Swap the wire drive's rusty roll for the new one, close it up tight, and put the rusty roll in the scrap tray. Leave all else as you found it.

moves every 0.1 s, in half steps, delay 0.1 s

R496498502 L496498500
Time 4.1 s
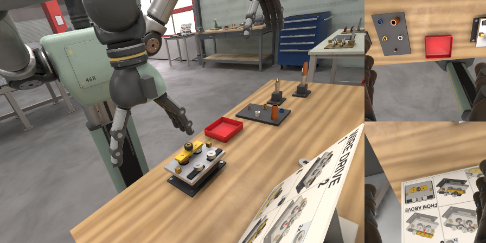C527 R476547332500600500580500560126t500425645i523574647m500574647r477574647e405472358 L561518430500600500420500441126t500576645i523426647m500426647r477426647e511449488

B504502500
B514506500
B524511500
B528513500
B522510500
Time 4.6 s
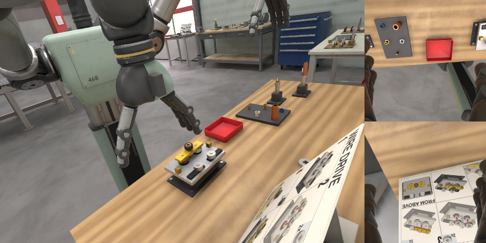C527 R481546328500600500580500560126t500425645i523574647m500574647r477574647e411472355 L567517427500600500420500441126t500576645i523426647m500426647r477426647e517449485

B512505500
hold
hold
hold
R500504498
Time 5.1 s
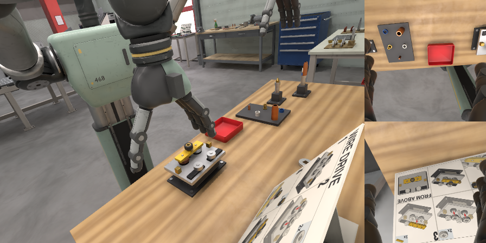C527 R485546326500600500580500560126t500425645i523574647m500574647r477574647e415471351 L570516425501600499420500441126t500576645i523426647m500426647r477426647e522448483

hold
hold
hold
hold
L488492506
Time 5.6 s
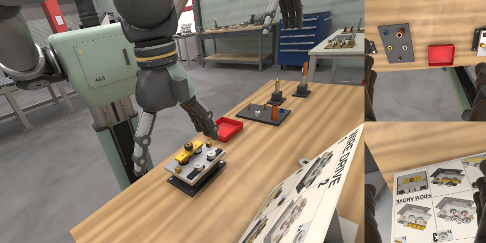C527 R487547325499600500580500560126t500425645i523574647m500574647r477574647e417472352 L573518424500600500420500441126t500576645i523426647m500426647r477426647e522449482

L494498502
Lr500495498
Lr500487494
Lr500481490
Lr500485491
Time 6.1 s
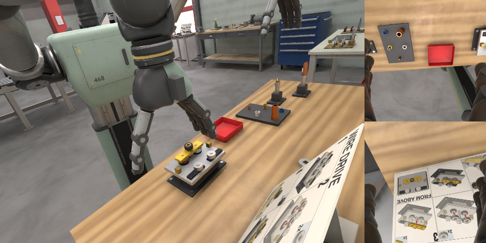C527 R487547326500600500580500560126t500425645i523574647m500574647r477574647e417472352 L572518424500600500420500441126t500576645i523426647m500426647r477417643e522449482

Lr500487491
Lr500489491
hold
L498498500r500495496
hold
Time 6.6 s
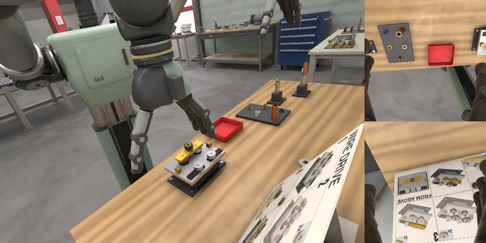C527 R486547326500600500580500560126t500425645i523574647m500574647r477574647e416472352 L572518424500600500420500441126t500576645i523426647m500426647r477399630e522449482

L496498502
L498496506500498500500
L502492514498496500500
L504490520496496498500
L508490526496496498500
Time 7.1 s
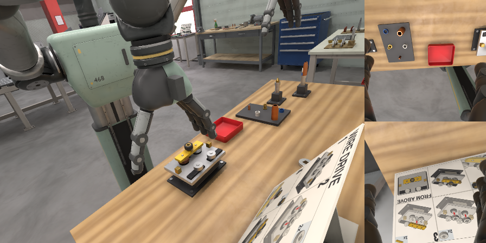C527 R486547325500600500580500560126t500425645i523574647m500574647r477574647e416472352 L573517426500600499421499439126t500576645i523426647m500426647r477397629e522449483

L510490532494494498500
L512490536492492498500
L512490542492490500500
L512490548492490500500e496502536
L514492550490490500500e496504542
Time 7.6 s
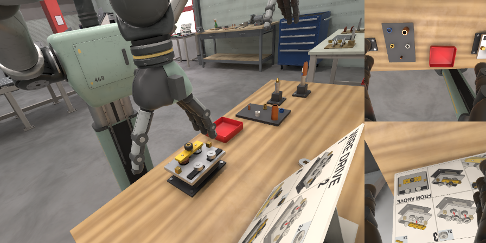C527 R486547326500600500580500560126t500425645i523574647m500574647r477574647e416472352 L577515435501600492425496434126t500576645i523426647m500426647r477397629e523450493

L512496552490488500500e500512548
L512500554488488502500e502518554
L510504556486488502500e502522556
L510510556486488502500e502528560
L506516554486490504500e504534560
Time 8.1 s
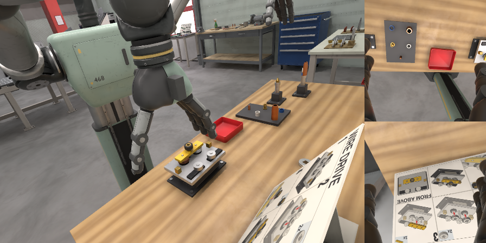C527 R486547326500600500580500560126t500425645i523574647m500574647r477574647e416472352 L581515449501598481433487427126t500576645i523426647m500426647r477397629e522454509

L502524550484490506500e506540558
R496500500 L500532542484492506500e506548558
L498540534482494508500e510554554
L494550526482496510500e512560550
L490562514482498512500
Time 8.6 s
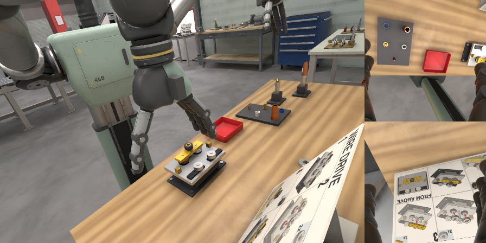C527 R486547326500600500580500560126t500425645i523574647m500574647r477574647e417472352 L582524461497594465440470426126t500576645i523426647m500426647r477397629e523466527

L484568498482500512500
L476576482482504514500
L468580466482510516500
L458584446482514516500e534592504
L448582428482518514500e540602490
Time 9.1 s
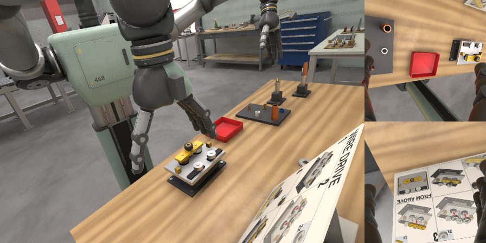C527 R486547326500600500580500560126t500425645i523574647m500574647r477574647e417472352 L577545456483585450442450435126t500576645i523426647m500426647r477397629e528487537

L441576412482522512500e540594476
L429564398484526512500e544586460
L417552387484530510500
L409540381484534506500e544574436
L401528383486536504500e542560424
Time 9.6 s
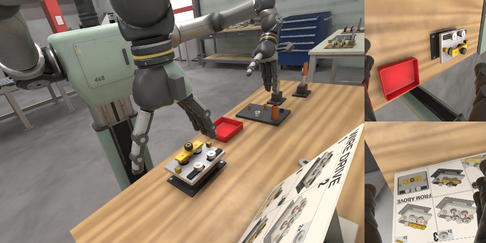C527 R486547325500600500580500560126t500425645i523574647m500574647r477574647e416472352 L558563429461574445436435459126t500576645i523426647m500426647r477397629e538511530

L391514381488538500500e543548410
L387504389490540496500e539532402
L383498399490540494500e535516400
L383492409490540490500e527504400
L382490423492540488500e523490398
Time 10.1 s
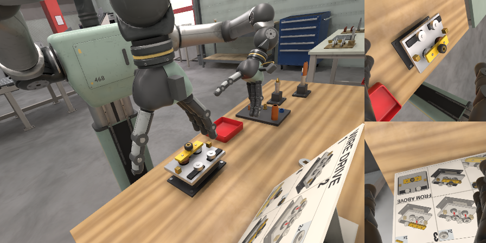C527 R486547325500600500580500560126t500425645i523574647m500574647r477574647e416472352 L528566399443570456425434492126t500576645i523426647m500426647r477397629e548522506

L384490435494540484500e517474398
L388490447496540482500e511464396
L398492459498536480500e503456402
L406496471498534476500e495450408
L416500483498534474500e491444416
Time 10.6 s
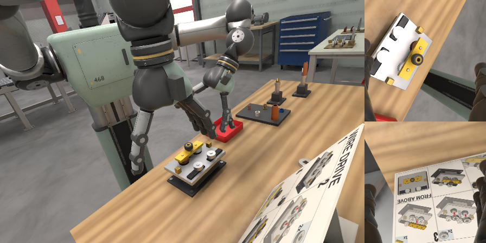C527 R486547325500600500580500560126t500425645i523574647m500574647r477574647e416472352 L499564384443578475418447523126t500576645i523426647m500426647r477397629e552514479

L428504492500532474500e484438422
L442506498500530474500e478434430
L452508502502528472500e474438432
L464510506502524472500e468434440
L474512510502520472500e466436450
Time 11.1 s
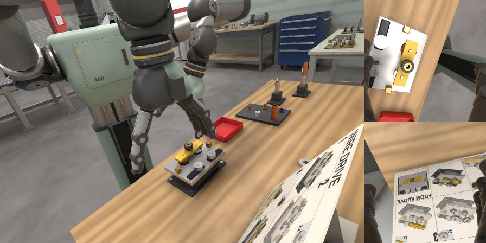C527 R486547326500600500580500560126t500425645i523574647m500574647r477574647e417472352 L483567383459591490418468547126t500576645i523426647m500426647r477397629e547498459

L484510512502518474500e464440456
L492510512502518474500e464442462
L498508512502516476500e464448466
L504508512502512478500e464452472
L508506512502510478500e466456478
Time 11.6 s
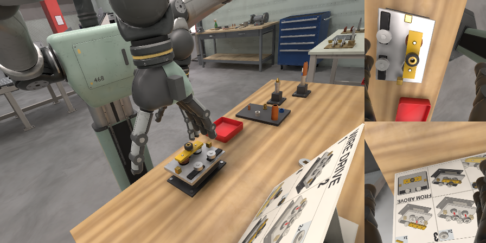C527 R486547325500600500580500560126t500425645i523574647m500574647r477574647e417472352 L482570386481598497421486560126t500576645i523426647m500426647r477397629e538481448

L510504512502508480500e468462480
L510504510502508484500e472468484
L510502508502506486500e474472486
L508500508502504488500e480480488
L506498506500504490500e484484492
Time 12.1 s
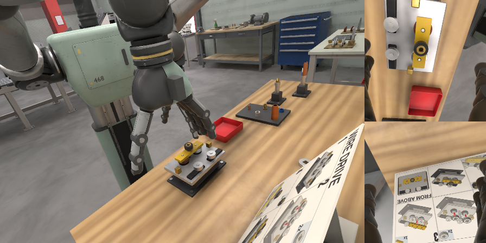C527 R486547325500600500580500560126t500425645i523574647m500574647r477574647e417472352 L485572388496600500424497565126t500576645i523426647m500426647r477397629e530471444

L504500504500502494500
hold
L500498502
hold
hold
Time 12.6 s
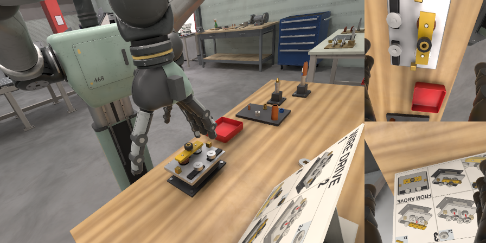C527 R486547325500600500580500560126t500425645i523574647m500574647r477574647e417472352 L486572389500600500425500566126t500576645i523426647m500426647r477397629e528469443

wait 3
L496498502
hold
hold
L498498502
Li500497499
Li500489495
Li500483491
Li500485492
Li500484489
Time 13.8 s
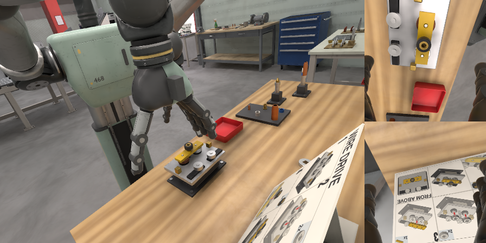C527 R486547325500600500580500560126t500425645i523574647m500574647r477574647e417472352 L486571389500600500425500566126t500576645i523413641m500426647r477397629e528468444

Li500487490
hold
hold
L498502502t500499500m500501500
L498504502500502500500t500496500m500504500
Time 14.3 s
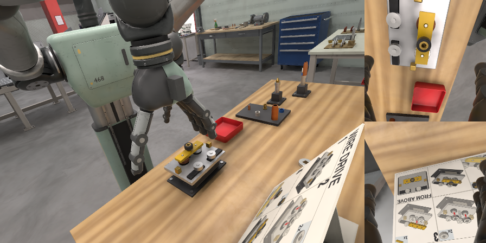C527 R486547325500600500580500560126t500425645i523574647m500574647r477574647e417472352 L486571389500600500425500566126t500575645i523398630m500426647r477397629e528468444

L498506502t500493500m500508500
L498506502500502498500t500491500m500509500
L498506502t500490500m500510500
L498508502500502500500t500491500m500510500
L500508502t500492500m500510500
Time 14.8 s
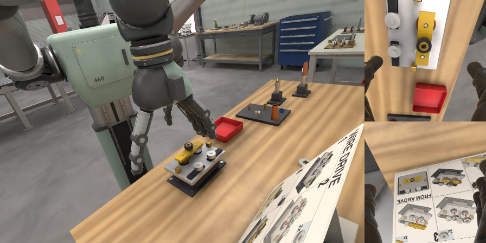C527 R486547325500600500580500560126t500425645i523574647m500574647r477574647e417472352 L486574389500600500426500567108t500564646i523398629m500439647r477397629e528469443

L500508502500504500500t500494500m500511500
L498510502t500494499m500511500
L498510502500502500500t500493499m500511500
L498510502500502500500t500493500m500511500
L498510502500504500500t500492500m500511500
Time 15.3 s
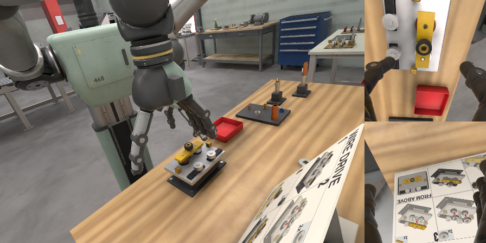C527 R486547325500600500580500560126t500425645i523574647m500574647r477574647e417472352 L486576389500600500428500569081t500554645i523398629m500455647r477397629e528471442

L500512502t500491500m500511500
L500510502500502500500t500491500m500505500
L498510504500502500500t500491500m500504500
L498510504500504500500t500491500
L498512502t500491500
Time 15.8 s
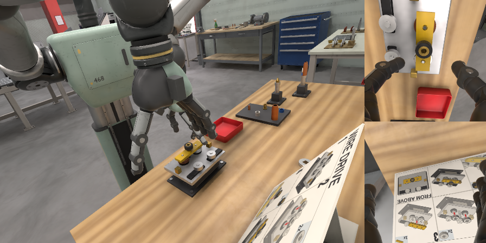C527 R486547325500600500580500560126t500425645i523574647m500574647r477574647e417472352 L487580390500600501430500571059t500543645i523398629m500466647r477397629e529473441

L498510500498502500500t500498499m500506499
L498508502498502500500t500488497i500504503m500522494r500503502
L498508502500502500500t500498500i500499500m500499500r500501500
L500508502500502500500t500498500m500493501r500499499
L500506502500502498500
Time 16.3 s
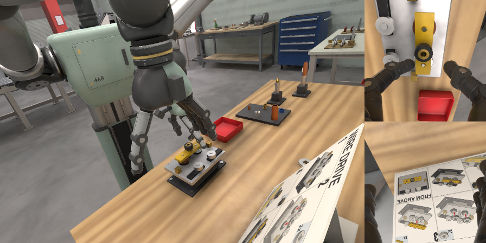C527 R486547325500600500580500560126t500425645i523574647m500574647r477574647e417472352 L487583390500600500431500573041t500534644i523399630m500475645r477399630e529474440

L498506502500502498500
L498506502500502500500
hold
hold
hold
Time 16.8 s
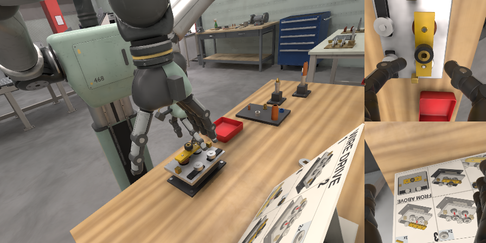C527 R486547325500600500580500560126t500425645i523574647m500574647r477574647e417472352 L487584390500600500432500574048t500534645i523397629m500468646r477397629e529475439

L498504500t500497500m500503500
L498512500m500505500r500501501
L498518502t500487497i500504504m500520495r500504504
L498518502t500498500i500500501m500501500r500501500e498508490
L498520500t500494500i500501501m500507499r500501500
L498520500t500503501i500499499m500492502r500498498
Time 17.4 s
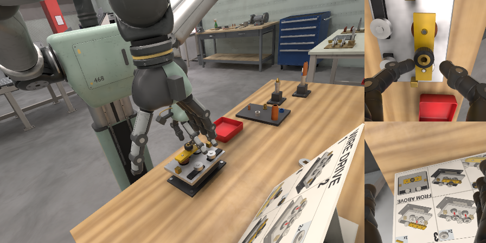C527 R486547325500600500580500560126t500425645i523574647m500574647r477574647e417472352 L487588390500600500432500574030t500527643i523399630m500480644r477400631e529477437

L498518502t500502501
L500514500i500498498m500493502
Lm500497501
Lm500499500
L498498502i500497497
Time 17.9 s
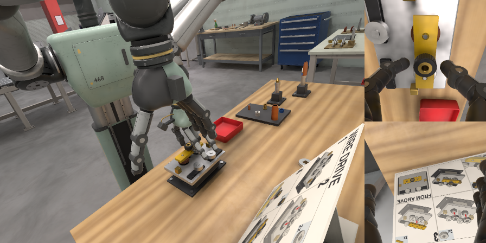C527 R486547325500600500580500560126t500425645i523574647m500574647r477574647e417472352 L487592389500600500432500574040t500529645i523399631m500472647r477398629e530480436

hold
Lt500498500i500498498m500502500
Lt500495500m500505500
hold
Lt500495500m500505500
Lt500495500m500505500
Lt500495500m500505500
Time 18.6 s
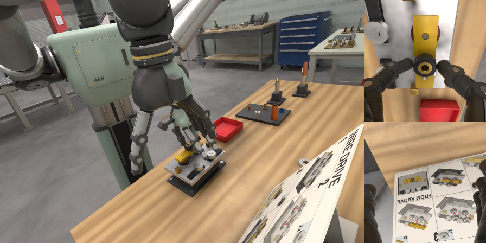C527 R486547325500600500580500560126t500425645i523574647m500574647r477574647e417472352 L487592389500600500432500574029t500524645i523400631m500477646r477398629e530480436

Lt500499500m500501500
Lt500488496i500499499m500519493r500503503
Lt500477490i500502502m500535482r500505505
Lt500468483i500505504m500545471r500506505
Li500506505m500544472r500506505
Li500507505m500544472r500507506
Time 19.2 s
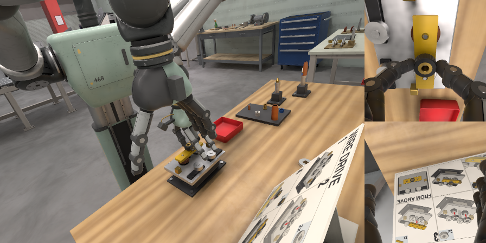C527 R486547325500600500580500560126t500425645i523574647m500574647r477574647e417472352 L487592389500600500432500574023t500521644i523403634m500481646r477402633e530480436

Lt500469484i500506504r500505503
Lr500504503
Li500505503r500504503
Li500506503r500505503
Lr500501501
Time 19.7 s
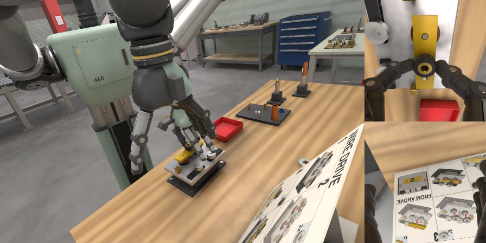C527 R486547325500600500580500560126t500425645i523574647m500574647r477574647e417472352 L487592390500600500432500574022t500520644i523411640m500480646r477410639e530480436

Li500505503
Li500505503r500501500
Lr500501500
hold
Lr500504502
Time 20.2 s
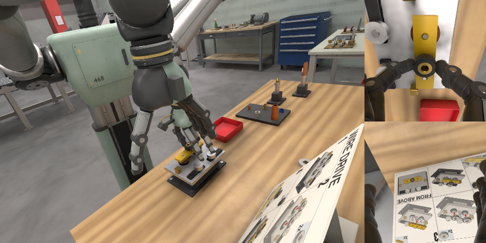C527 R486547325500600500580500560126t500425645i523574647m500574647r477574647e416472352 L487592390500600500433500574022t500520644i523419644m500480646r477414642e530480436

hold
L498496500500490500500i500500499r500505503
L498496502500472500500
L498496502500456500500i500501500r500503501
L498496502500446500500
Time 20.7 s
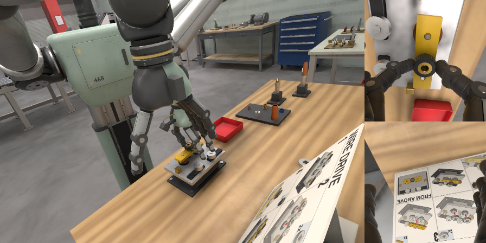C527 R486547325500600500580500560126t500425645i523574647m500574647r477574647e417472352 L487592390500600500423500564022t500520644i523421644m500480646r477419644e530480436

L498496502500438500500
L498496502500432500500i500501501r500502501
L498496502500428500500e504508500
L498496502500422500500
L498496502500416500500
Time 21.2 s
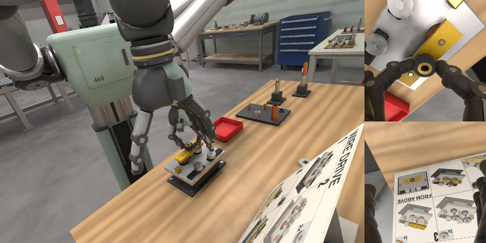C527 R486547325500600500580500560126t500425645i523574647m500574647r477574647e416472352 L487592389500600500400500507022t500520644i523422645m500480646r477422645e532483436

L498496502500414500500
L498496502500414500500
L498496502500414500500e504512500
L498496502500412500500
L498496502500412500500
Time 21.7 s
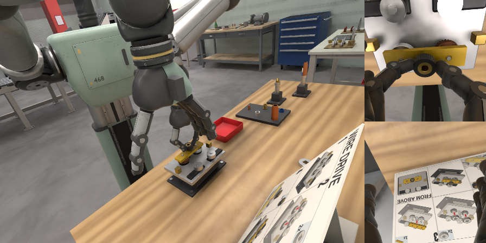C527 R486547325500600500580500560126t500425645i523574647m500574647r477574647e416472352 L487592389500600500426500433022t500520644i523422646m500480646r477422645e533487436

L498496502500414500500
L498496502500418500500e504510500
L496496502500420500500
L496496502500424500500
L498496502500430500500
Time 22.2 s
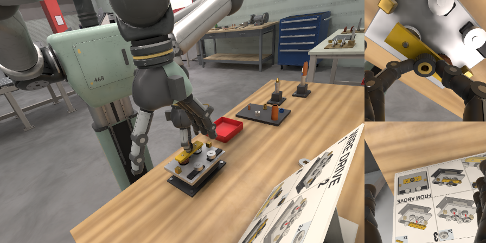C527 R486547325500600500580500560126t500425645i523574647m500574647r477574647e416472352 L487592390500600501495501400022t500520644i523422646m500480646r477422645e535490436

L496496502500434500500e502506500
L496496502500442500500e492482498
L496498502500450498500
L496498502500464498500
hold
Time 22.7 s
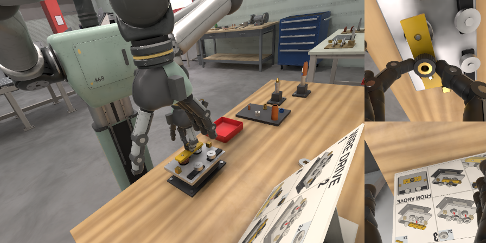C527 R486547325500600500580500560126t500425645i523574647m500574647r477574647e416472352 L487592390500600500548500412022t500521644i523422646m500481646r477422645e535490436

hold
hold
hold
L496496502498482500500e502500502
L496496502498462500500
L496496502500450500500
